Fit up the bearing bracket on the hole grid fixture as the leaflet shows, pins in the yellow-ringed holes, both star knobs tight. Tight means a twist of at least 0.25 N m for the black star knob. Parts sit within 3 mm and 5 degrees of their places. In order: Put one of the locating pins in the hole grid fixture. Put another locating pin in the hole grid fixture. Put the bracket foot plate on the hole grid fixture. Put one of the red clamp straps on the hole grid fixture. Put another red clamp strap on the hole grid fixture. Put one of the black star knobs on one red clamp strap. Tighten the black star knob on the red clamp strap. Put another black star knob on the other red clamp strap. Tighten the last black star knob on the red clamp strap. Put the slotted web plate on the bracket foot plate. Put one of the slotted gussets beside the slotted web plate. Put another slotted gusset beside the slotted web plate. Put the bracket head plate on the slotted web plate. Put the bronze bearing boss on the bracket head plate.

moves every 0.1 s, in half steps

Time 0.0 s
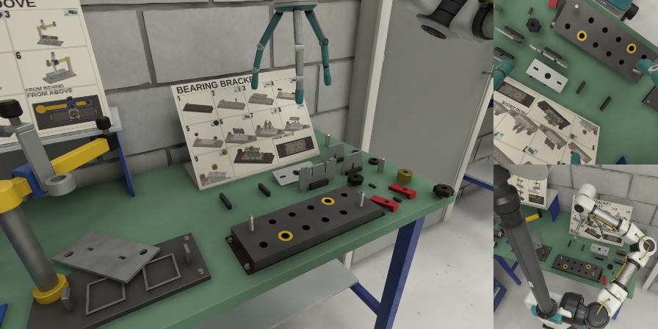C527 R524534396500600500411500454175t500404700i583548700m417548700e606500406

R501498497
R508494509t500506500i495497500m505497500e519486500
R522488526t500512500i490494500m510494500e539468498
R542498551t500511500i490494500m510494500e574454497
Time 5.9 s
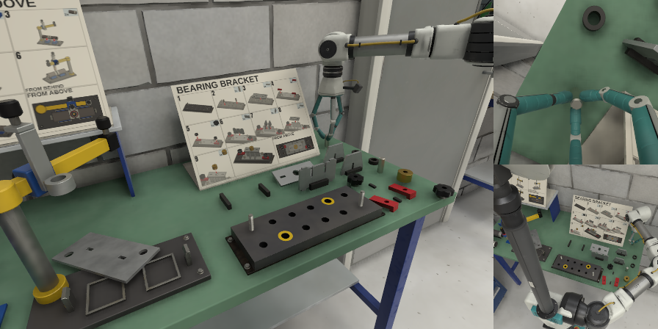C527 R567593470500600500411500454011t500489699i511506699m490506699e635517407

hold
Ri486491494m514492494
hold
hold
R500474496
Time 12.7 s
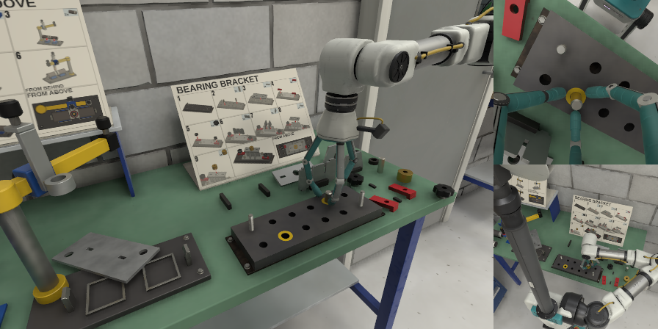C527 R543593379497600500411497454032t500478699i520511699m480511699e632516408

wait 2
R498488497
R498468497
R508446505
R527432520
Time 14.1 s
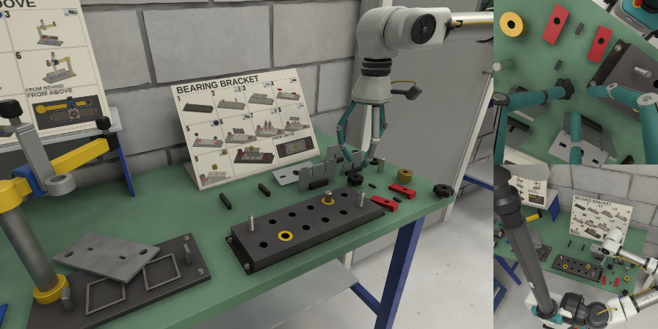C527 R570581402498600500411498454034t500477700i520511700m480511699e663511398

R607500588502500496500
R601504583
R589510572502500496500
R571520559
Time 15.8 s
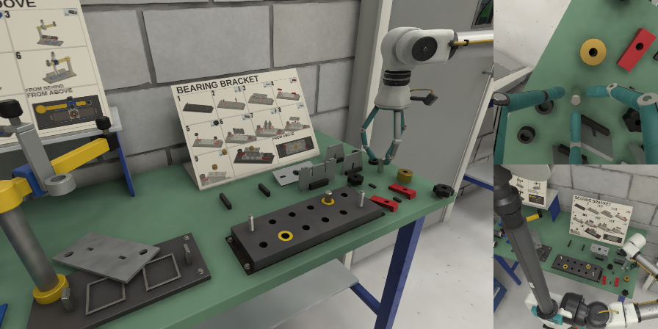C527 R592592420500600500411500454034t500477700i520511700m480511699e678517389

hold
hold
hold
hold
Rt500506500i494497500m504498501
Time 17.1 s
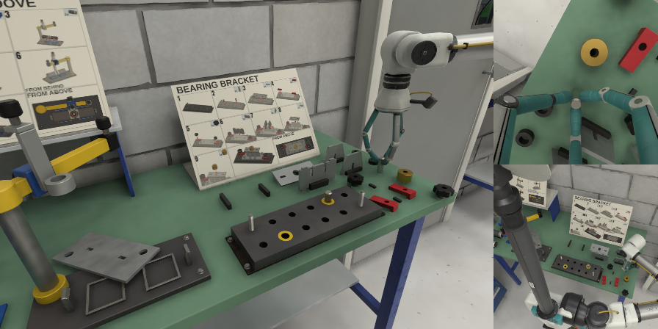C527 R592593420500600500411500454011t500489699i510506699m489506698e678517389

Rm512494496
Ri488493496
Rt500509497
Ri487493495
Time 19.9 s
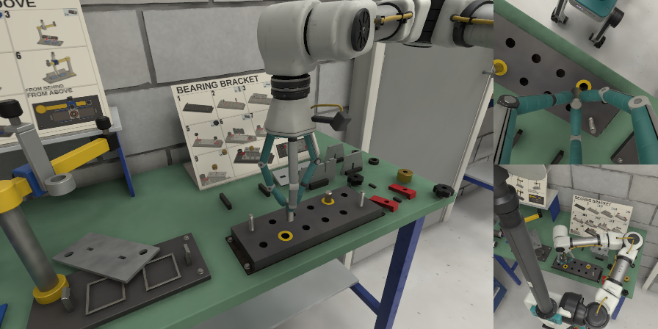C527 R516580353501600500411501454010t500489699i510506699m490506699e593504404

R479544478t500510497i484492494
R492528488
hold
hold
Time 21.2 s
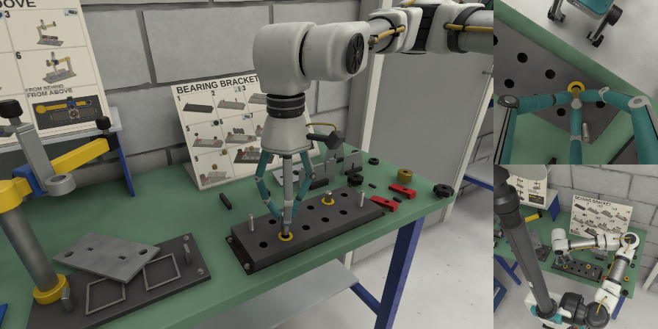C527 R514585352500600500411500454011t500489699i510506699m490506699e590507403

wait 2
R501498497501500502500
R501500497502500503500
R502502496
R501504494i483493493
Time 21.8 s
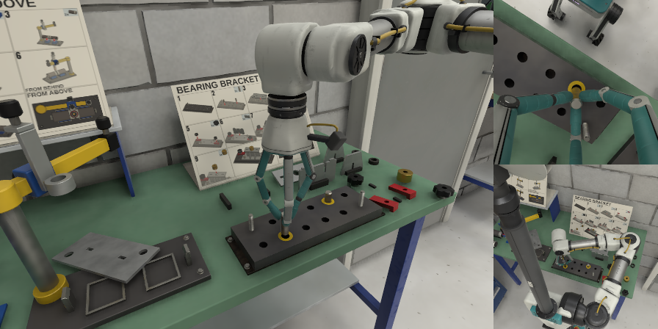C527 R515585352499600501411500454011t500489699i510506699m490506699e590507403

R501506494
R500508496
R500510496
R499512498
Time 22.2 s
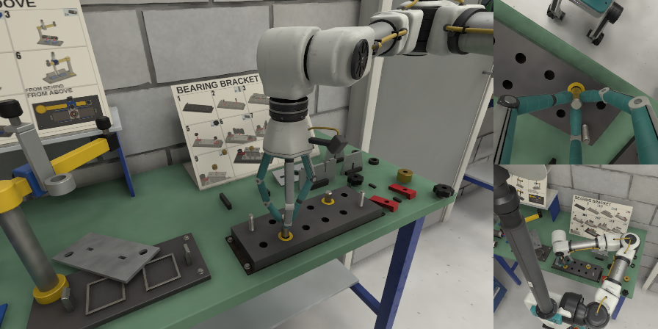C527 R515586352499600501411499454011t500489699i510506699m489506699e590508404

R499514498
R499514498
R499512498m516492493
R499512498
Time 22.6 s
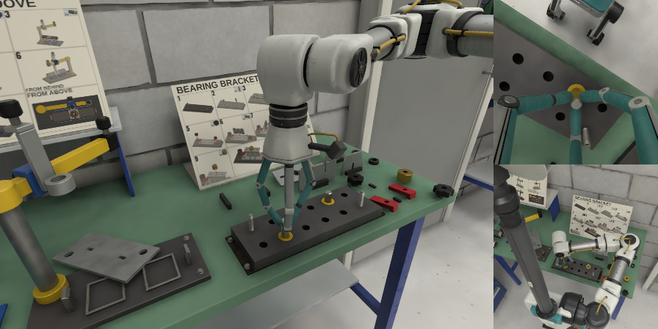C527 R515589352499600501411499454011t500489699i510506699m489506699e590510404

R499512498
R499512498
R499512498
R499512498
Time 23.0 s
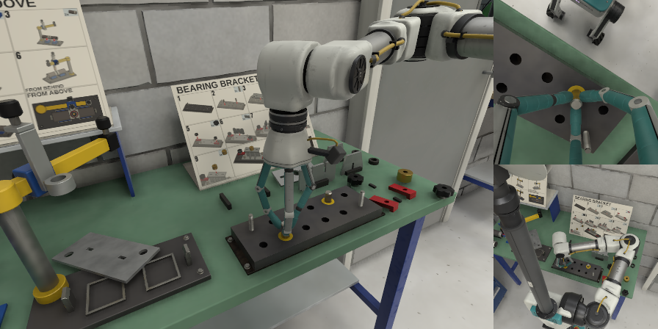C527 R515591352499600501411499454011t500489699i510506699m489506699e590511404

R499510498
hold
R499502498
R499502498
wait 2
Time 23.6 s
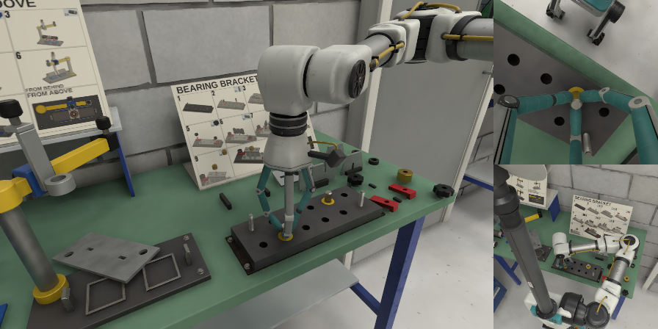C527 R515592352499600501411499454010t500489699i510506699m489506699e590512404

R499498498i484492494
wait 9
Rm517493493
hold
Rt500508498i487493495m514494495
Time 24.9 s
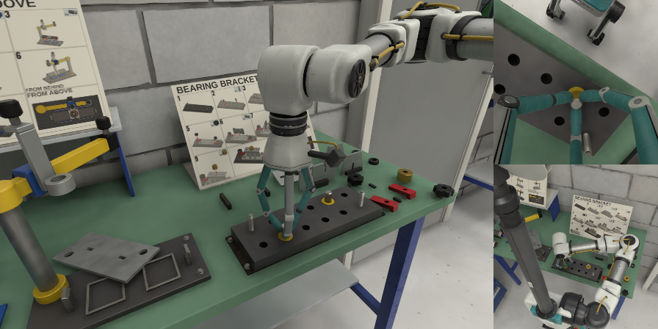C527 R515592352499600501411499454010t500489699i510506699m490506699e590512404

R499500498t500503499i495497498m505498498
R499502498t500499500i500501500m499500500
Rt500499500i501501500
Rt500498500i501501500m498501500
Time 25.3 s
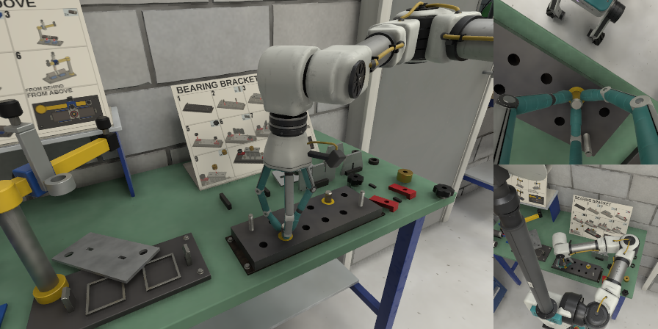C527 R515592352499600501411499454014t500488699i512507699m488507699e590512404

Rt500498500i501501500m498501500
Rt500495500i504502500m496502500
Rt500492500i506504500m494503500
Rt500493500i505503500
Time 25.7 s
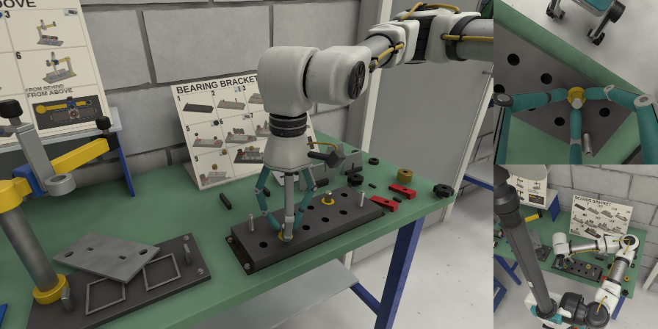C527 R515592352499600501411499454027t500480699i517510699m483510699e590512404

hold
Rm499501500
hold
R498496497
R498478497
R499454498
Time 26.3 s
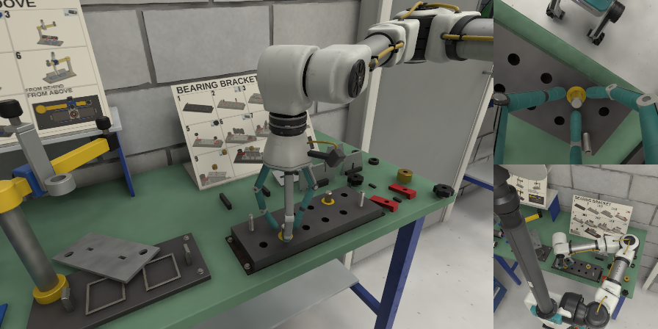C527 R514591352499600501411499454031t500478699i519511699m481511699e590512404

R501432497
R502426496500500500500
R501440497
hold
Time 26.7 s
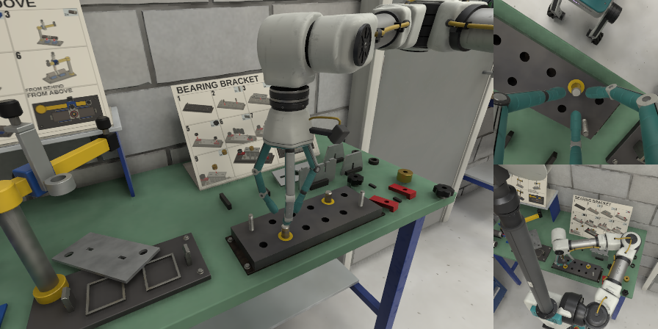C527 R515581352498600501411499454031t500478699i519511699m481511699e591506403

R499482498
hold
hold
hold
Rt500499500i501500500m499500500
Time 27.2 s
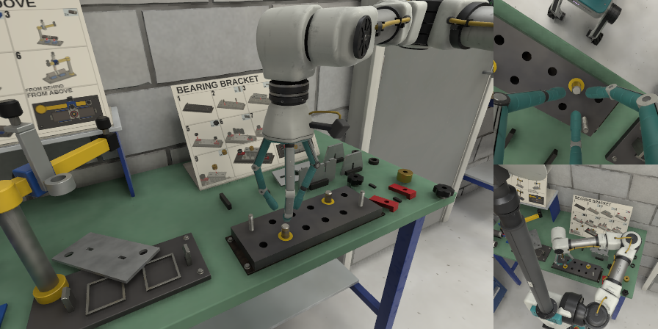C527 R515580352499600501411499454031t500478699i519511699m481511699e591505403

Rt500491503i508504503m492505503
Rt500468506i528516506m472516506
Rt500451503i547527503m452528503
Rt500442496i551529496m450529497
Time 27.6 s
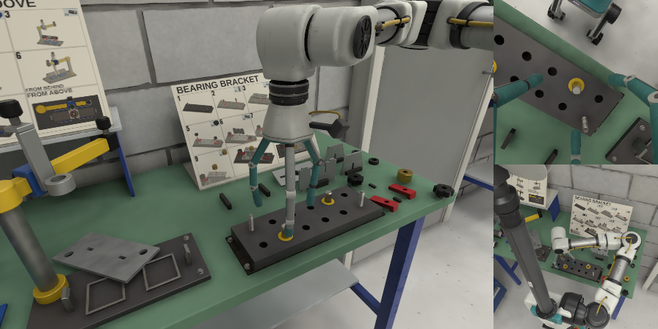C527 R515580352499600501411499454122t500433704i558534705m441534705e591505403

Rt500461495i535520494m466520494
Rm484509496
Rt500495499
hold
hold
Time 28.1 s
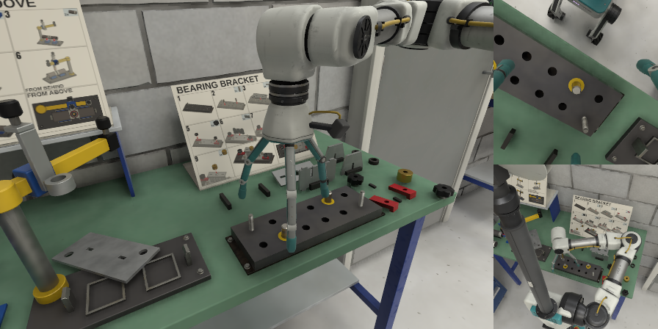C527 R515580352499600501411499454175t500404700i583548700m416548700e591505403

B502508500
B506522500
B510538500
B513548500
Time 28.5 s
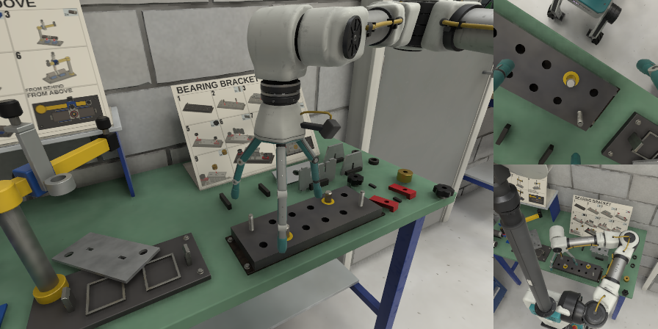C527 R508580351498600500411498454175t500403700i583548700m416548700e582505401

B514550500
B512543499
B508528500
B503511500
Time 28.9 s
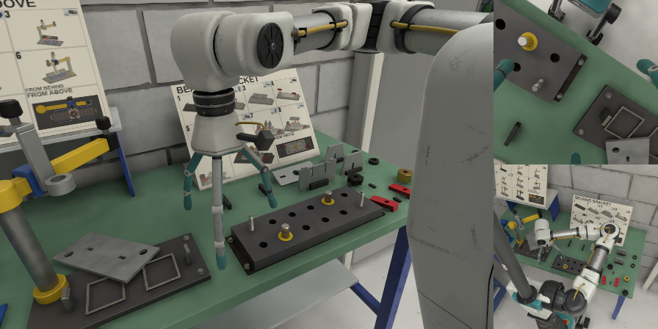C527 R486580345500600501411500454175t500403700i583548700m416548700e564505397

hold
hold
hold
hold
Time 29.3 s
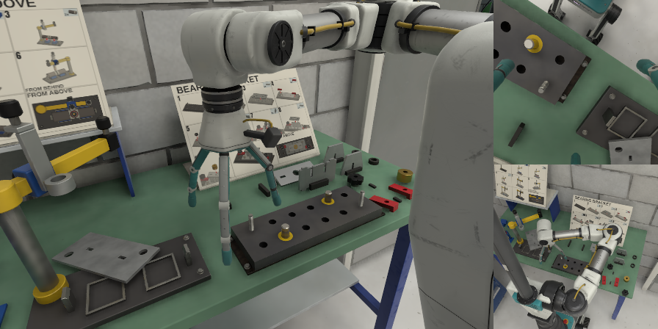C527 R490580347498600501411499454175t500403700i583548700m416548700e567505398

hold
hold
hold
hold
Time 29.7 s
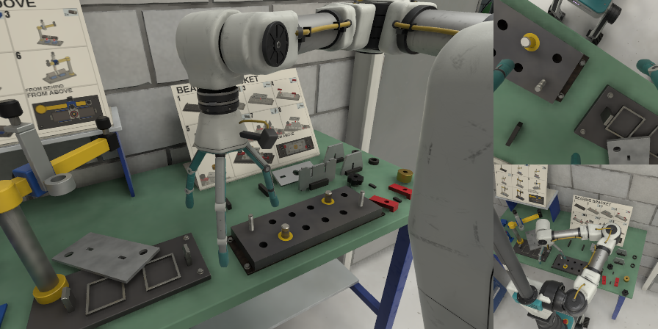C527 R488580346499600501411499454175t500403700i583548700m416548700e565505398

hold
R498496497500496500500t500501500m501500500
R486486497499472498500t500506500i495497500m505497500
R471476495497444499500t500512500i490494500m510494500
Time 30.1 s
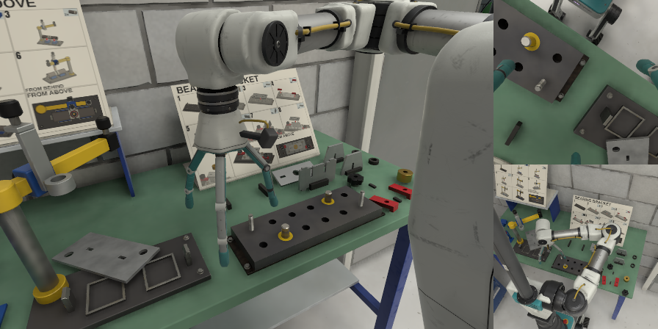C527 R488580346499600501413499451175t500406700i582547700m419547700e564505397

R454478494497420499500t500511500i491495500m509494500
R442488495496408498500t500511499i491495499m509495499
R433500495496404498500t500511500i491495500m509495500
R431508497496402500500t500512500i491495500m510495500
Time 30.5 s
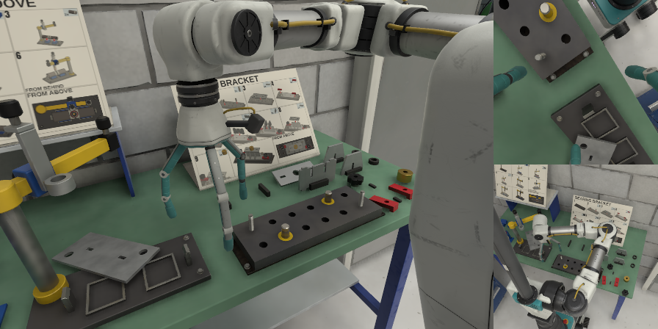C527 R481577346500600498441499419143t500423699i568539700m432539699e558506395

R430514495494402502500t500512500i490494500m510494500
R433518495495402503500t500512500i490495500m510494500e451526479
R432520494495402503500t500512500i490494500m510494500e453524478
R432522494495402503500t500512500i490494500m510494500
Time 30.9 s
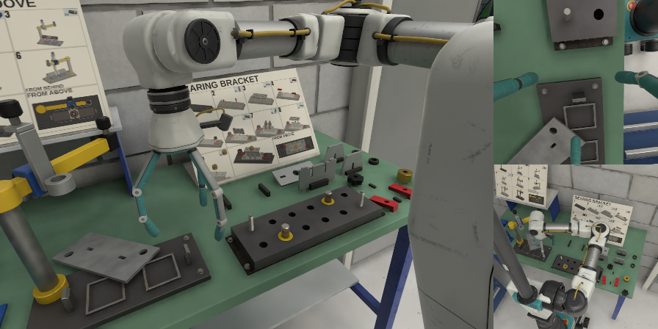C527 R470580345501600495489495401112t500439700i555532700m445531700e550510392

R432522494493402504500t500512500i490494500m510494500
R433524495493402504500t500512500i490494500m510494500
R435528494493402507500t500512495i490494500m510494500
R437532495493402507500t500512484i490494494m510494492
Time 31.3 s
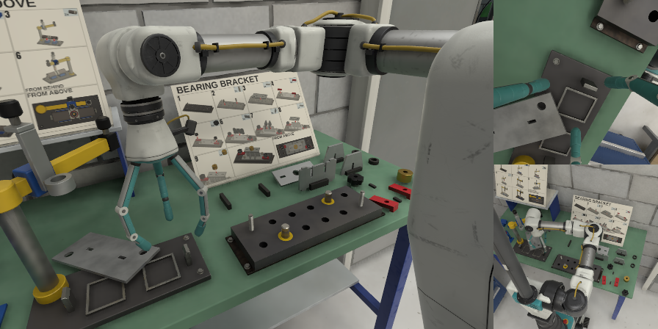C527 R462583344503600492533492406085t500454699i544525700m457525700e542515388

R442538495494402509500t500512474i490494484m510494483e458530472
R447544496494402509500t500512475i490494473m510494472e464530473
R457550496494408509500t500511486i490495476m509495477
R467550497493418507500t500503495i491495486m509495487
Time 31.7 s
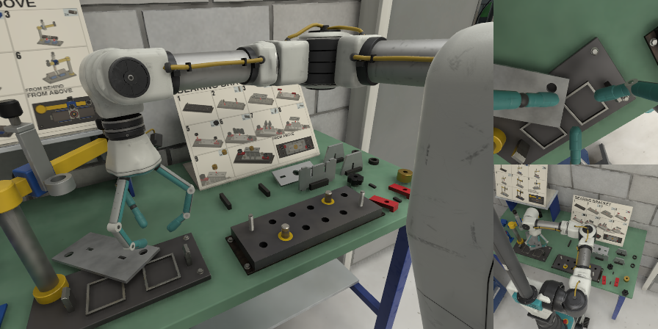C527 R452590344504599490579491440045t500473668i526515672m474515671e536519383

R482540497494442506500t500503499i498499495m503499496
Ri498499499m503498500
Rt500502499i497499499m502499499
Rt500505498i492496497m506496497
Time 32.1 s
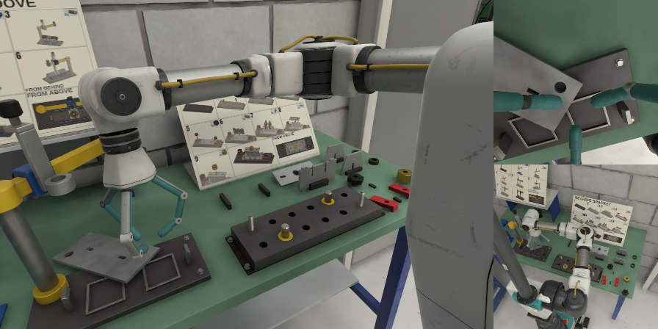C527 R450595344504599488592491461036t500476667i521513668m479512667e534523382

Rt500501500i499499500m501499500
Rt500499501m499501501
R499500498t500496502i504502502m496503502
R499508498503500501500
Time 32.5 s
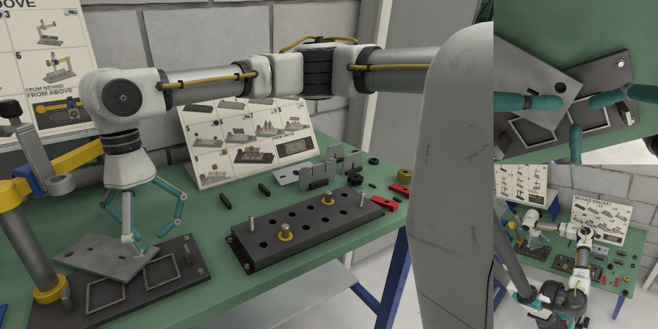C527 R450595344504599488592492462033t500477667i520511667m481511667e534523382

R501518497504500500500t500499500
R501528497506500498500
R501530497
R502530499504500500500
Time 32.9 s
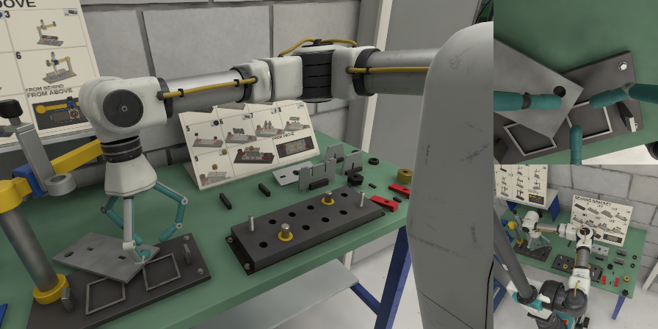C527 R450598344504599490592492462037t500475668i521512668m478513668e534525381

R502528499
R502520499
R501512497
hold
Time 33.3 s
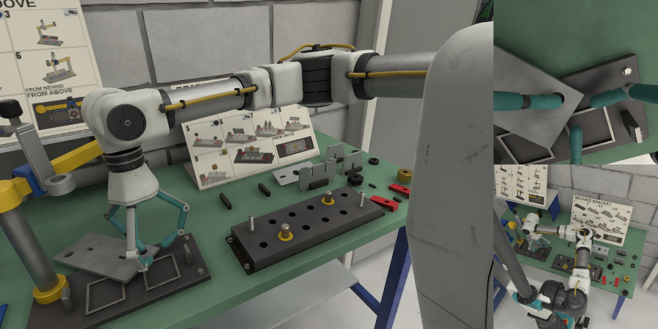C527 R450602344504600491592493462037t500475667i521512668m478513668e534526381

hold
hold
hold
R501502497
R501506497
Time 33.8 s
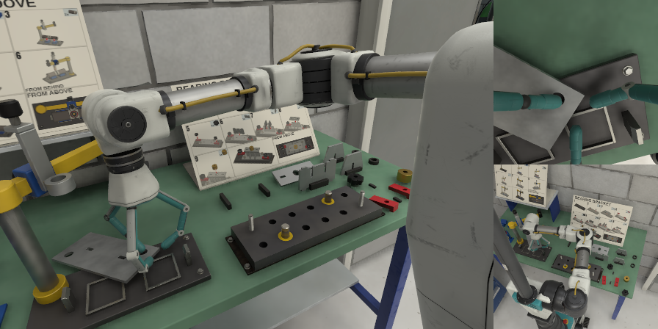C527 R450603344504600491592493462037t500475667i521512668m478513668e534527381

R501510497
R501512497
R501512497
R501512497
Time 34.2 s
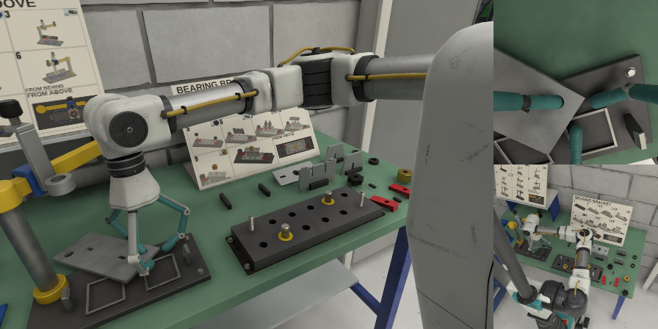C527 R450605344504600491592493462036t500476667i521512668m478513668e534528381

hold
R499498498t500498501
Rt500497502
hold
